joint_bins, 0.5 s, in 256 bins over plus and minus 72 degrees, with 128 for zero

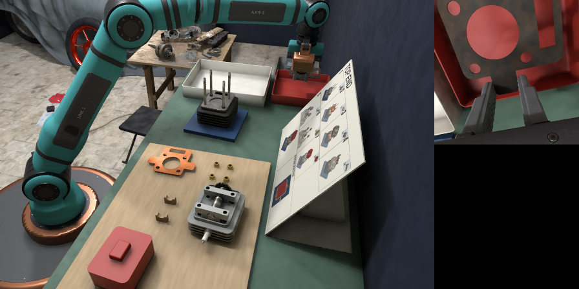R joints -11 30 67 0 82 122, 939 171 876, 0 0 -100, 93 -36 0, 27. Camera 543 -861 1442, 8 77 -63, 100 -10 0

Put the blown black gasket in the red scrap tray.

128 129 137 128 118 128 1
